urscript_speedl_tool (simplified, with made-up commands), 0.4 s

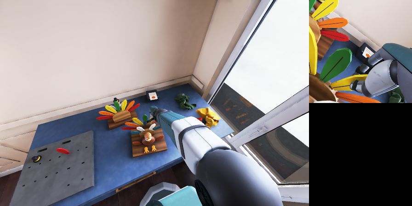R -15 619 390, -7 100 7, -21 -8 97, 2, tips 15 37 124, 21 54 125, 4 54 126. Base. Head 70 50. Camera 855, 0 77 64, 100 0 0

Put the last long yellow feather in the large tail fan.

speedl(in_tool([0.001, -0.001, 0.009, 0.00, 0.00, 0.00]), a=5)
rq_move(253)
set_thumb([0.000, -0.028, 0.008])
set_index([0.001, 0.018, 0.006])
set_middle([-0.001, 0.012, 0.006])
set_base([0.000, 0.000, 0.000])
set_head([0.00, 0.00])
